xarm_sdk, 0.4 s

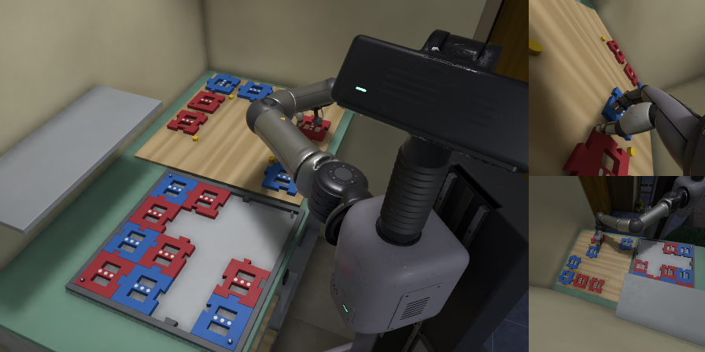R -38 -668 871, 4 -17 -98, 73 -67 15, 35, tips 19 14 107, 18 62 105, 3 61 105, -8 34 54. Base. Camera 372 321 1655, -23 -69 -69, -95 31 0
arm.set_servo_cartesian([-37.8, -668.4, 871.2, 171.4, 5.6, 46.6])
arm.set_gripper_position(364)
arm.move_thumb(19.0, 14.4, 106.8)
arm.move_index(17.6, 62.2, 105.4)
arm.move_middle(3.3, 60.9, 105.4)
arm.move_ring(-8.5, 34.1, 54.0)
base.move(0.0, 0.0, 0.0)

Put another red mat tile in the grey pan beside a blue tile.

arm.set_servo_cartesian([-117.8, -669.8, 863.1, 170.9, 6.0, 55.4])
arm.set_gripper_position(360)
arm.move_thumb(19.2, 15.1, 107.0)
arm.move_index(17.7, 62.5, 105.3)
arm.move_middle(3.0, 60.9, 105.3)
arm.move_ring(-8.5, 34.1, 53.4)
base.move(0.0, -0.1, 0.0)
